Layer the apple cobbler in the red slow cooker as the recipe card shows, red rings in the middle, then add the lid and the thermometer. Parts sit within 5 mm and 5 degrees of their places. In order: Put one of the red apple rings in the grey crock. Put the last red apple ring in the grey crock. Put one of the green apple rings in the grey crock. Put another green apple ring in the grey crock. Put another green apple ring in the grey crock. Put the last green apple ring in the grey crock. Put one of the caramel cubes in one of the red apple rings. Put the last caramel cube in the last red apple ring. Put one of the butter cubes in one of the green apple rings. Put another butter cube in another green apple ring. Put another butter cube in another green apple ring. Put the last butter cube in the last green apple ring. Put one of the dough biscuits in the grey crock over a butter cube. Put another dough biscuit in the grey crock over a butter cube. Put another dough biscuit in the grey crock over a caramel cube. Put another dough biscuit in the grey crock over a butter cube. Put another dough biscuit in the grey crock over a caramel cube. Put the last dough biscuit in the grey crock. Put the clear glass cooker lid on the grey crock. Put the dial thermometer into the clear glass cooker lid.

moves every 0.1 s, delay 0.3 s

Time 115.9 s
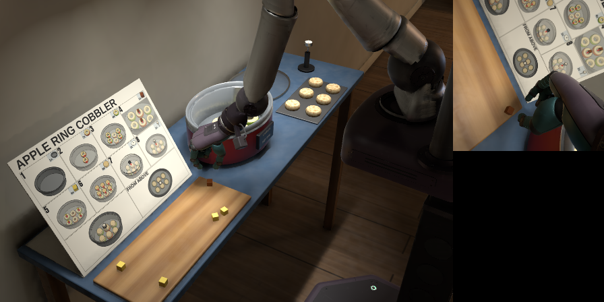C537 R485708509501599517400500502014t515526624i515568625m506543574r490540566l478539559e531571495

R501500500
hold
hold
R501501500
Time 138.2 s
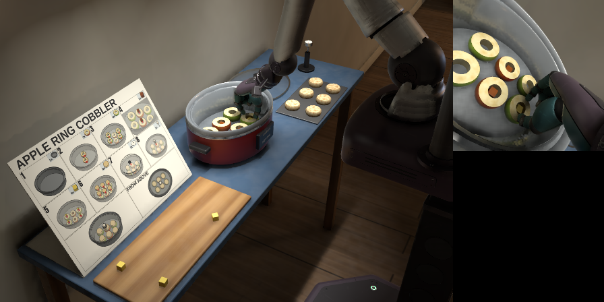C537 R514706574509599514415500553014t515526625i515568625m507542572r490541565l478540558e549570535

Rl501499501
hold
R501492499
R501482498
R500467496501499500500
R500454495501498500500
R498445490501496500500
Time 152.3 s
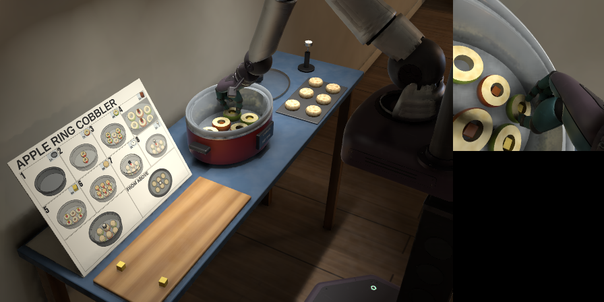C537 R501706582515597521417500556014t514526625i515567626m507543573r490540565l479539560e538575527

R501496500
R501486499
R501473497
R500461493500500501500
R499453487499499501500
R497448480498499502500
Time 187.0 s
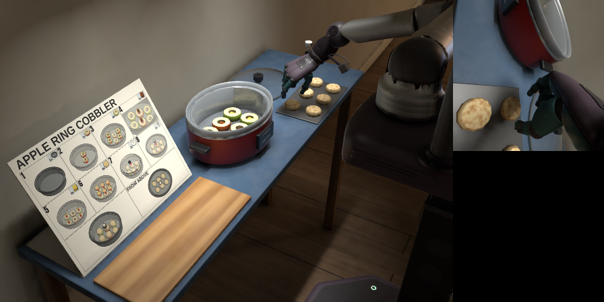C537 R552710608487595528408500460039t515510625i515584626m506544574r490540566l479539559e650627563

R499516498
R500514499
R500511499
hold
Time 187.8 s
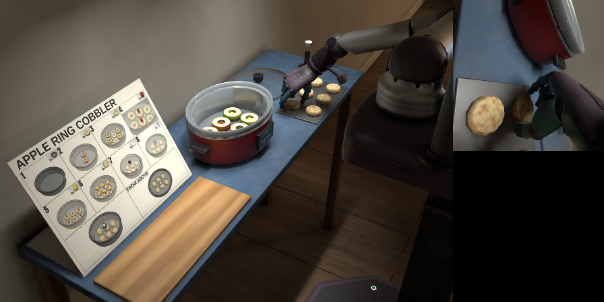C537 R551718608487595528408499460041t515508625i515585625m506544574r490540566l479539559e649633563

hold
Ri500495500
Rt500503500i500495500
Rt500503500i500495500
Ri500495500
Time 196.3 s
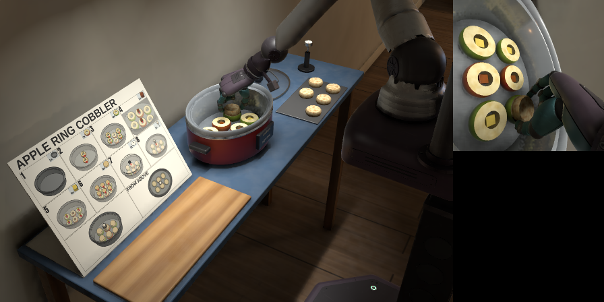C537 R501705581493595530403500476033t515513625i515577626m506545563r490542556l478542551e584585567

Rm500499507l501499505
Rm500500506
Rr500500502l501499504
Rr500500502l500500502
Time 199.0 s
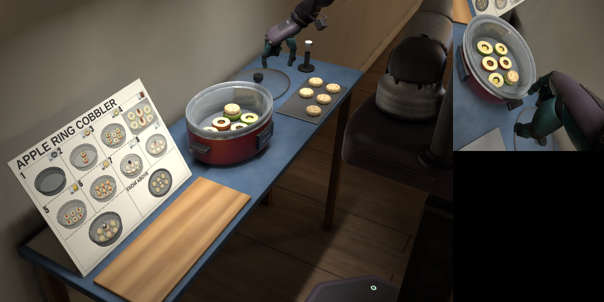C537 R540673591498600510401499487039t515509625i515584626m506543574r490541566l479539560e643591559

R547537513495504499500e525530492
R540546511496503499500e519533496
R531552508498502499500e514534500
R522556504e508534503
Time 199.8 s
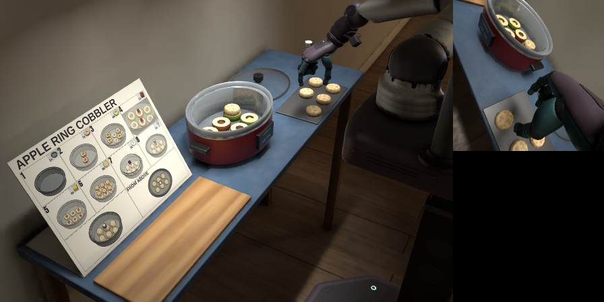C537 R566697598500600499400500493039t515509625i515584626m506543574r490541566l479539560e658610555

R501520500
hold
hold
hold
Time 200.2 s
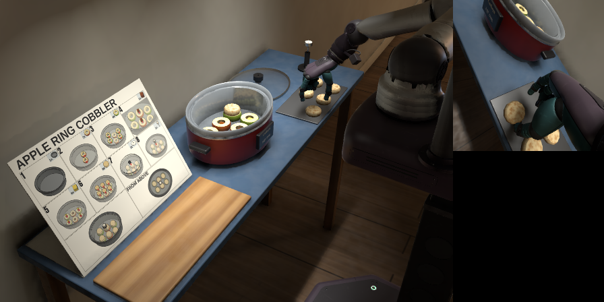C537 R567709599500600499400500493039t515509625i515584626m506543574r490541566l479539560e657618557

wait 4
R499499499
hold
hold
R499502498
R500506498
R500511498
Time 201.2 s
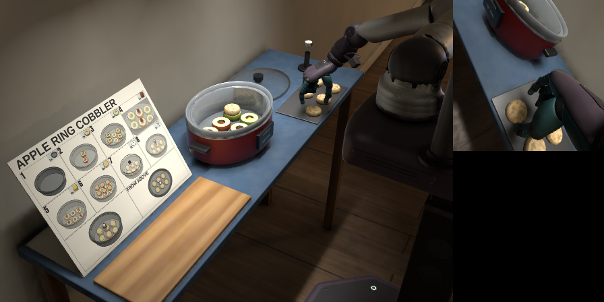C537 R567710599500600500400500494039t515509625i515584626m506543574r490541566l479539560e657618557

R501515499
R501517499
R501517499
R500514499
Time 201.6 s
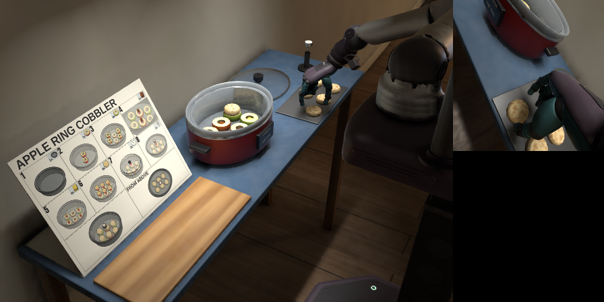C537 R567713599500600499400500494039t515509625i515584626m506543574r490541566l479539560e657620557

R500511499
R500507499
hold
hold
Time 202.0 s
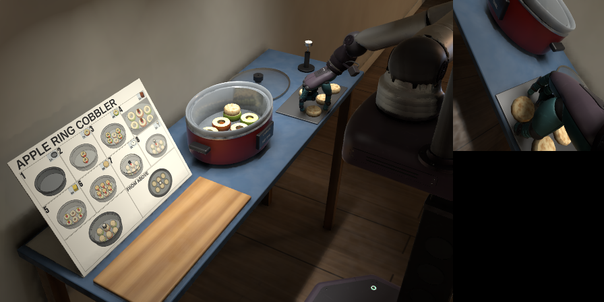C537 R567718599500600499400500494039t515509625i515584626m506543574r490541566l479539560e656623558

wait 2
Rt500504500i500496500
hold
Rt500504500i500496500
Rt500503500i500495500
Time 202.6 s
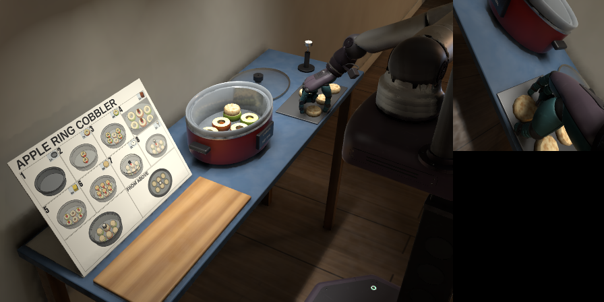C537 R568719599500600500400500494038t515510625i515583626m506543574r490541566l479539560e656623558

Rt500503500i500495500
Rt500504500i500495500
Rt500499500i500499500
Rt500504499i500495499r500500499l500500499
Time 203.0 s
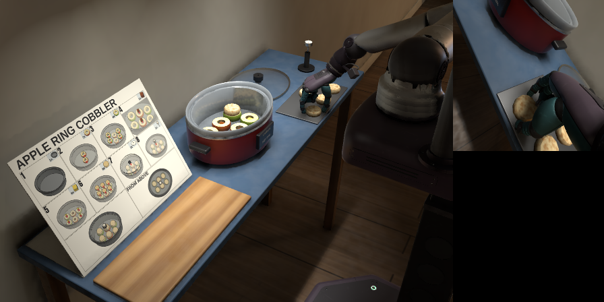C537 R568719599500600500400500494031t515515625i515577626m506543574r490541566l479539560e656623558

Rt500509499i501490498m500500497r500500497l500500497
hold
Rt501510499i501491499m500500497r500500497l501500497
Rm500500497r500500497l501501498
Rm500500497l501501498
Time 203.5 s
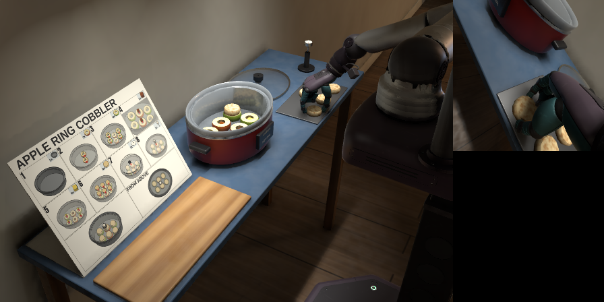C537 R568719599500600500400500494029t515515624i515575625m506544571r490541564l479539557e656623558

Rm500500497r500500497l500500498
hold
Rm500500497r500501497l500500498
hold
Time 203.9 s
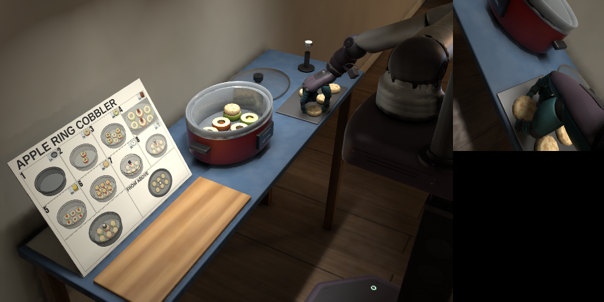C537 R568719599500600500400500494029t515515624i515575625m506544567r490541560l479540554e656623558

R500493499m500500497r500501498l500501498
R500482499
R499467498m500501498r499501498l500501499
R498454497e505472493
R495445495e505467491
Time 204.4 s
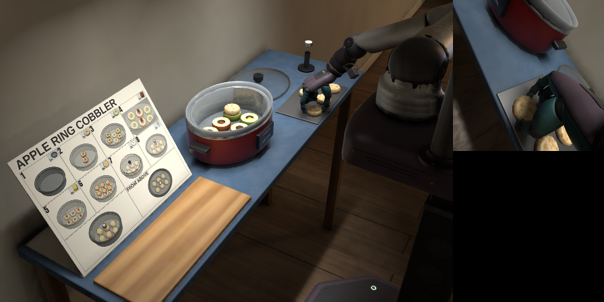C537 R568718599500600499400500494029t515515624i515575625m506544564r490541557l479540552e656622558

R492440494500499500500
R488438491
R484437487500498500500
R478440482500497500500
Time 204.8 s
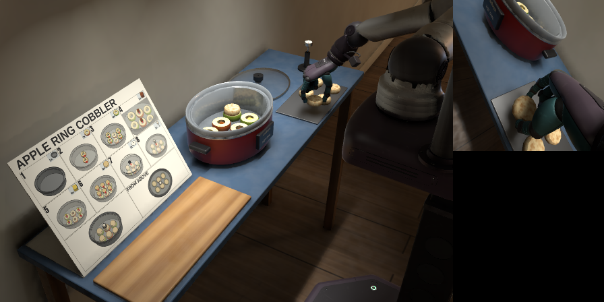C537 R567704598500600500400500494030t515515624i515575625m506545563r490542556l478541551e657613556

R472446477500497500500
R464455471500497500500e485469500
R457463466500497500500
R451471463500496500500
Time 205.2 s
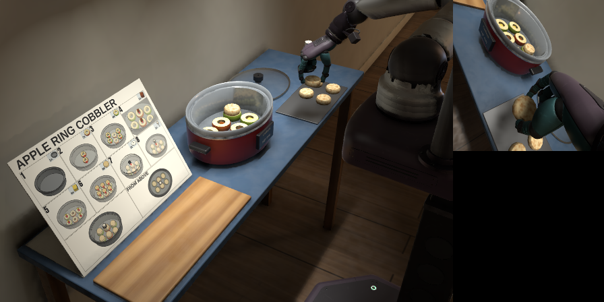C537 R562685595500600500400500491030t515515624i515575625m506545563r490542556l478541551e656600553

R448477461500496500500
R446483459500496500500
R445488458500497501500
R445492458500497501500
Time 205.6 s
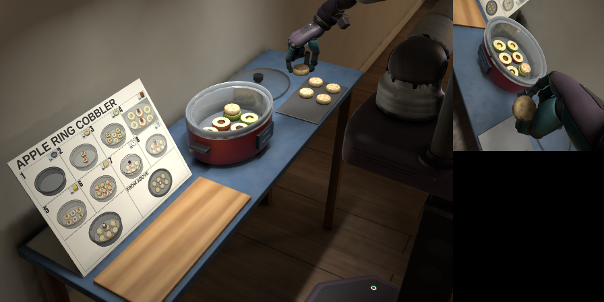C537 R548674585500600500401500488030t515515624i515575625m506545563r490542556l478541551e648591555

R446494457500497501500
R447496457500496500500e450482512
R447498457
R448500458500497500500
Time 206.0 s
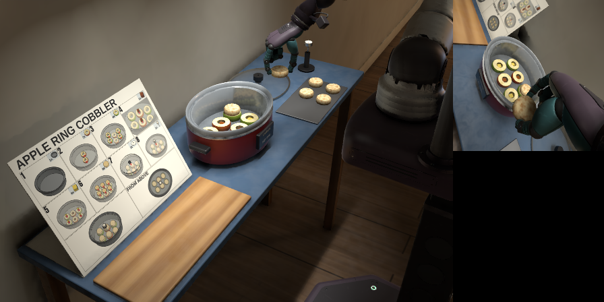C537 R531670572500600500401500484030t515515624i515575625m506545563r490542556l478541551e634583559

R448503459500497501500
R449508459500496501500
R451515460
R460528466500497501500
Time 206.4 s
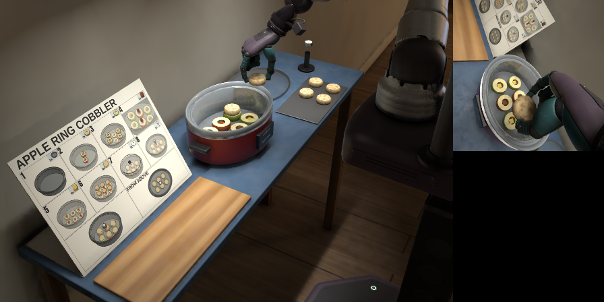C537 R515670560501600500402501481030t515515624i515575625m506545563r490542556l478541551e617577562

R473543477
R486554488
R495558496
R500553498
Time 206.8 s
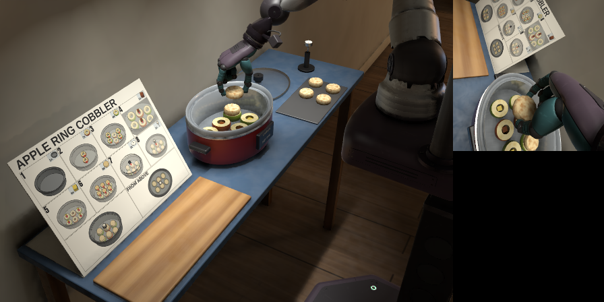C537 R500675548500600500403500477030t515515624i515575625m506545563r490542556l478541551e598576563

R502544499
R502531499
hold
R501507499
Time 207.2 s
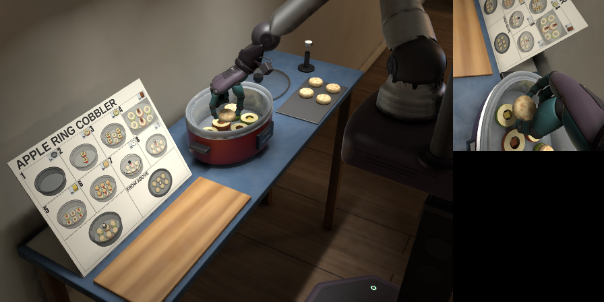C537 R497693546500600499403500477030t515515624i515575625m506545563r490542556l478541551e587582566

hold
hold
hold
hold
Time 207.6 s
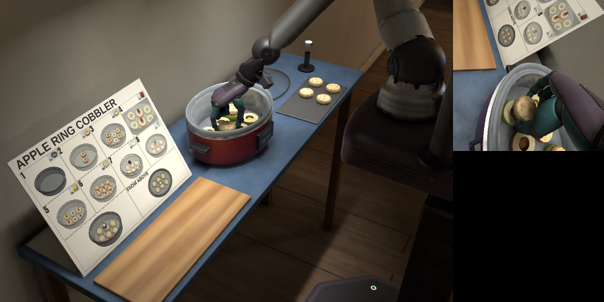C537 R497699546500600500403500477030t515515624i515575625m506545563r490542556l478541551e584584567

hold
hold
R502500500
hold
hold
R501499500
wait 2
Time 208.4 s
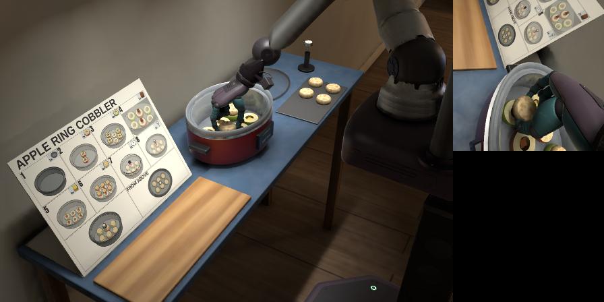C537 R498699546500600500403500477030t515515624i515575625m506545563r490542556l478541551e584584567

hold
R501501499
R501504499
R501506498
R501507498
R501507498
R501507499
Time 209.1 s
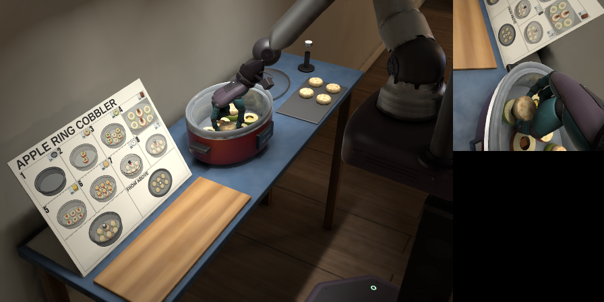C537 R498700546500600500403500477030t515515624i515575625m506545563r490542556l478541551e584584567

R501507499
R501507500
R501506500
R501505499
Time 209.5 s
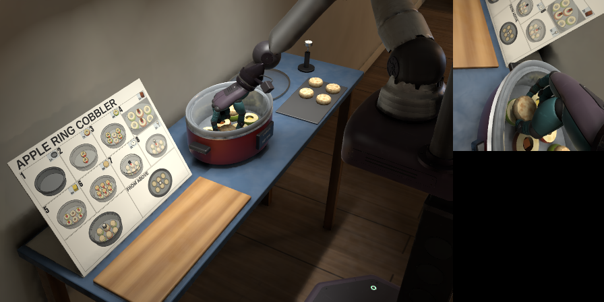C537 R498702546500600500403500477030t515515624i515575625m506545563r490542556l478541551e582585567

R501504499
R501504499
R501504499
R501503499
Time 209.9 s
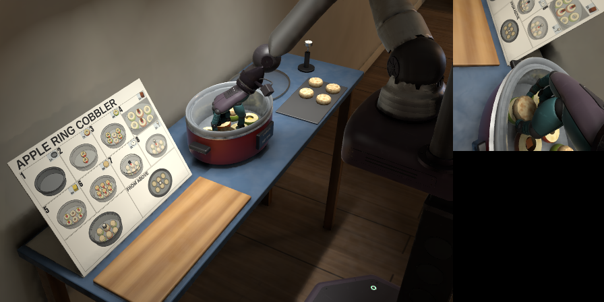C537 R498704546500600500403500477030t515515624i515575625m506545563r490542556l478541551e581586567

R501503499
R501503499
R501503499
R501499499
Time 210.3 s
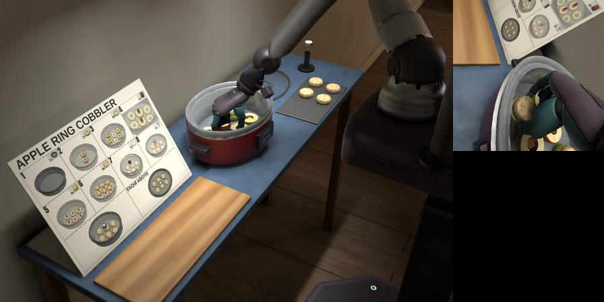C537 R498705546500600500403500477030t515515624i515575625m506545563r490542556l478541551e580587568

hold
hold
hold
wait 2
Rt501508499i501492499r500501500l500501500
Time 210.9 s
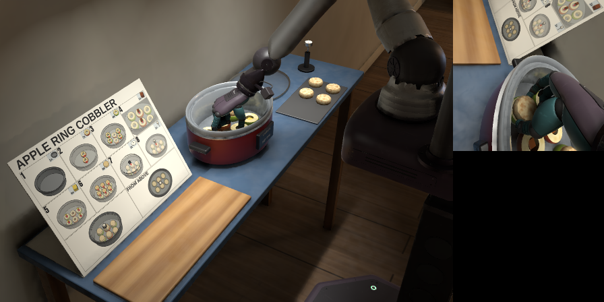C537 R498706546500600500403500477031t515514624i515577626m506545563r490542556l478541551e580587567

Rt500504500i500496500
Rt500499500i500501500r500499500l500499500
Rt500497500i500502500r500499500l500499500
Rt500496500i500504500
Rt500494500i500508500m500499504r500499502l501499502
Rt500497500i500506500m500500506r500499506l501498505
Rm500500506l500500504
Rm500500506l500500503
Rm500499505r500500502l500500502
Rr500500502
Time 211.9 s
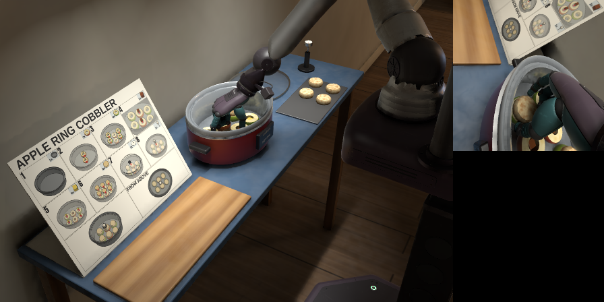C537 R498706546500600500403500477039t515509624i515584626m506544567r490540560l478539555e580587567

Rm500500502r500500502l500500502
Rr500500502
Rr500500502
Rl501499502
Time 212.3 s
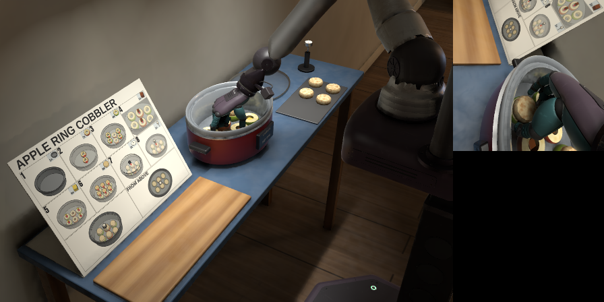C537 R498706546500600500403500477039t515509624i515584626m506543574r490541564l478540558e580587567

Rl501499501
R501492501
R501481501
R503467503
R505455504
R507446508
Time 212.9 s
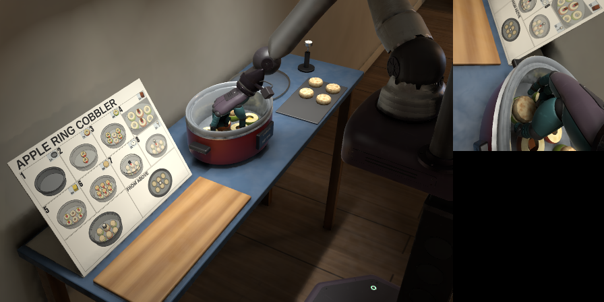C537 R498704546500600500403500477039t515510624i515584626m506544574r490540566l479539559e581586567

R510441511
R516444518
R522451526
R529463536500501499500
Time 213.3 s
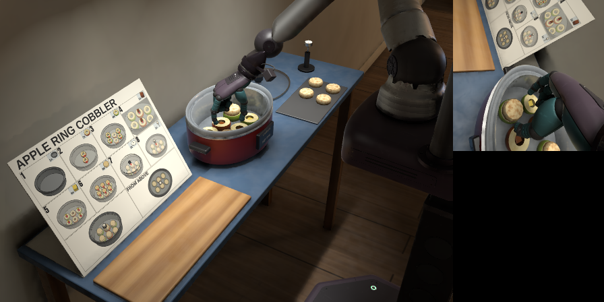C537 R499689548499600500403500477039t515510624i515584626m506544574r490540566l479539559e593580566

R534474543
R538483548
R540489549e552525503
R541492549
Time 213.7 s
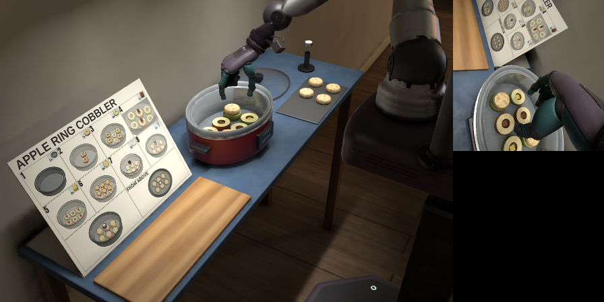C537 R507676558500600500403500478039t515510624i515584626m506544574r490540566l479539559e610580565

R541493548
R542496549500501500500
R544499549
R544502549
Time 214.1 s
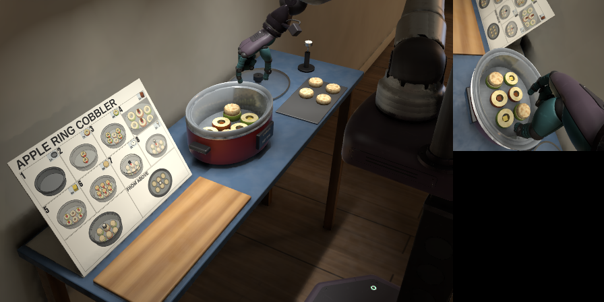C537 R519673573500600500403500478039t515510624i515584626m506544574r490540566l479539559e625587566

R544503548e529525497
R543504549500501500500
R542505549
R541507549
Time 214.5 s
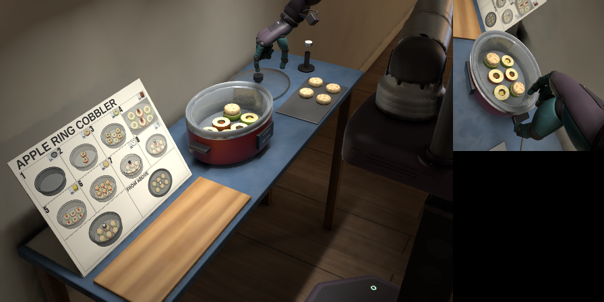C537 R533673589500600500402500479039t515510624i515584626m506544574r490540566l479539559e636594565

R541509549
R540514548
R538519548e504528505
R536528545500501500500e501533507
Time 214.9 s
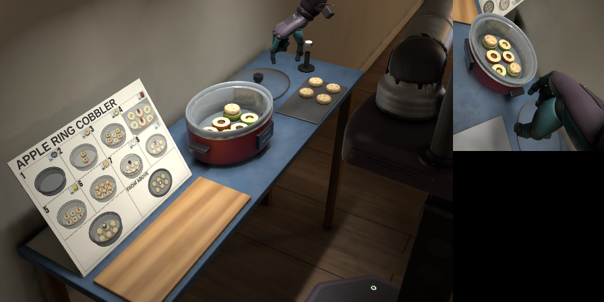C537 R546675605500600500402500479039t515510624i515584626m506544574r490540566l479539559e642601564

R533537540e499536508
R529547534e497537508
R525554527e495539508
R519557520e493537507
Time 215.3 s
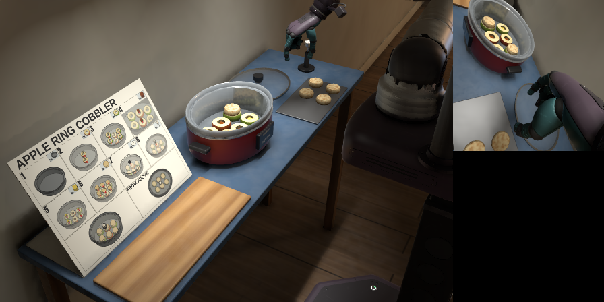C537 R557683619499600500402499480039t515510624i515584626m506544574r490540566l479539559e643611566

R514555514e493536506
R510548509e493530504
R506539504e495525502
R504527501e497517501
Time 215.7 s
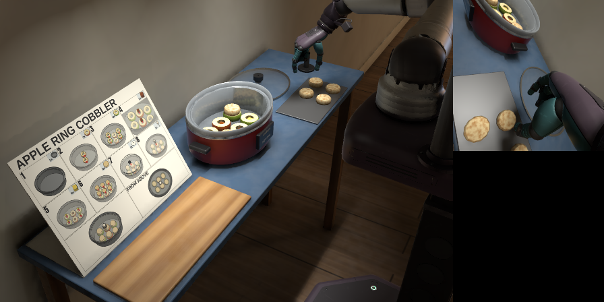C537 R564700627500600499402499480039t515510624i515584626m506544574r490540566l479539559e641623569

hold
hold
hold
hold
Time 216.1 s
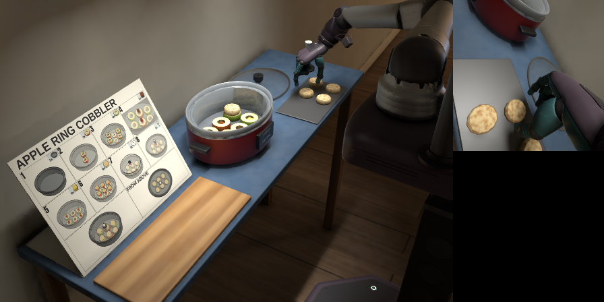C537 R566710629500600500402500480039t515510624i515584626m506544574r490540566l479539559e639629569

R500502499
R500505499
R500509498
R499511498
R499513498
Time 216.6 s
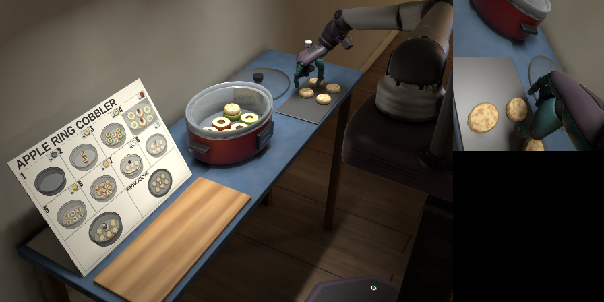C537 R566711629500600500402500480039t515510624i515584626m506544574r490540566l479539559e639630569

R499514498
R500513499
R500511499
hold
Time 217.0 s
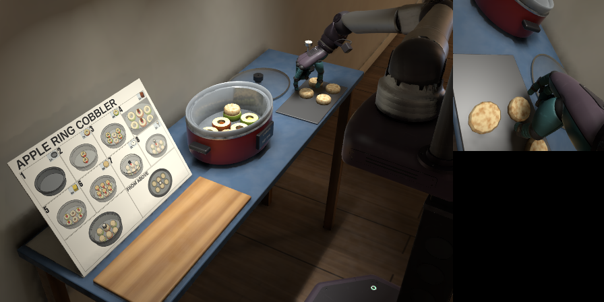C537 R566715628500600500402500480039t515510624i515584626m506544574r490540566l479539559e638632570

hold
hold
hold
hold
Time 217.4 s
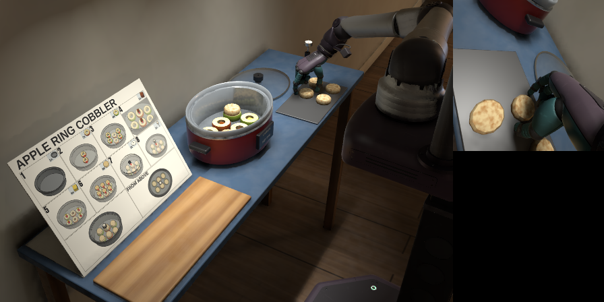C537 R565718628500600500402500480039t515510624i515584626m506544574r490540566l479539559e638634570

hold
hold
R500499498
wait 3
Rt500505500i500496500
hold
Ri500496500
Rt500504500i500495500
Ri500495500
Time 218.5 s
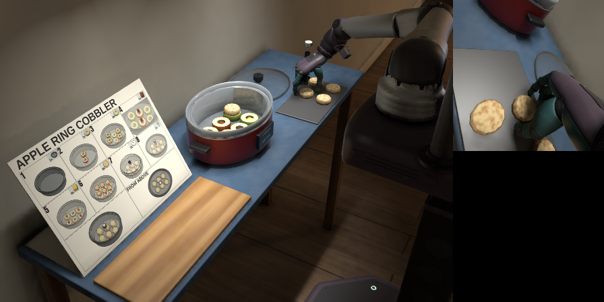C537 R565718628500600500402500480036t515512624i515582626m506544574r490540566l479539559e638634570

Rt500504500i500495500
Rt500502500
R500499499t500506499i501493499m500500498r500500498l500501498
Rt500508499i501491499m500500497r500500497l501500497
Rt501510499i501490499m500500497l501500497
Rm500500497r500500497l501500498
Rm500500497r500500497l500500498
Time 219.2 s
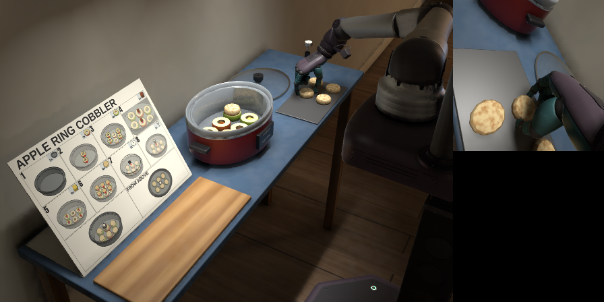C537 R565718628500600500402500480029t515516624i515576626m506544572r490541564l479539558e638634570

Ri501491498m500500497l500500498
Rt500510499m500500497r500500497l500500498
hold
R500497499m500500497r500501497l500501498
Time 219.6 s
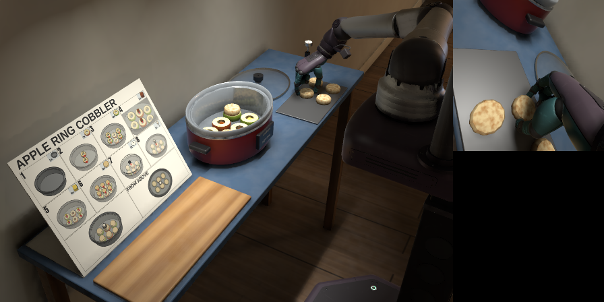C537 R565718628500600500402500480029t515516624i515576626m506544568r490540561l479539555e638634570

R500488499
R499476499
R497462497m500501498r500501499l500501499e506478498
R495452495e508472497
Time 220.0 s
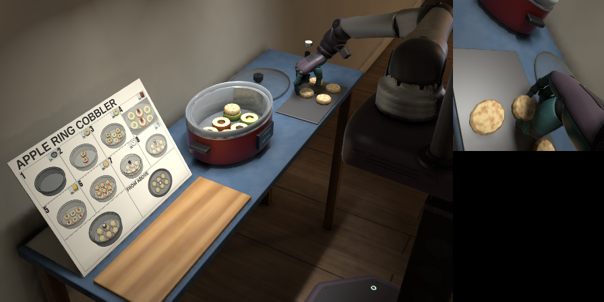C537 R565718628500600500402500480029t515516624i515576625m506544565r490541558l479540552e638633570

R493444492e508466496
R491442490r499501499l500501499e508465495
R488440487e506464495
R484441484e503464495
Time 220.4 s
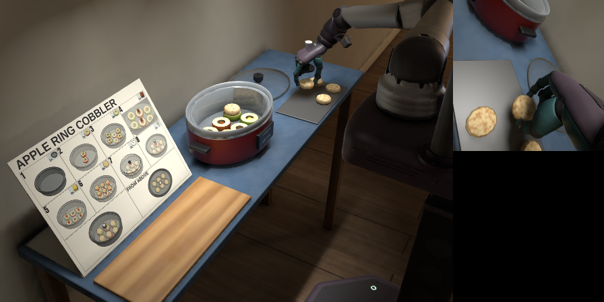C537 R564705627500600500402500480029t515516624i515576625m506545563r490542557l478541551e640625569

R478445479e500465495
R471451473500499500500e498466495
R463459467e494469497
R458466462e491471498
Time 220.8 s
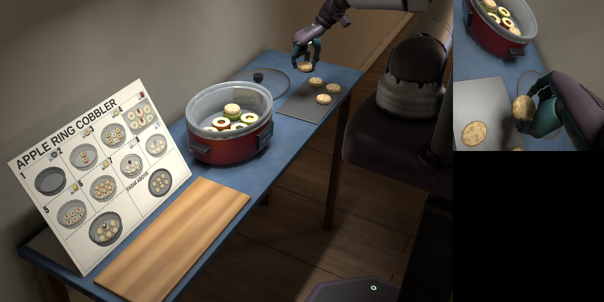C537 R559687623500600500402500480029t515516624i515576625m506545563r490542556l478542551e641614567

R454473459e487474500
R453477458e484477501
R452483458500499500500
R452487459
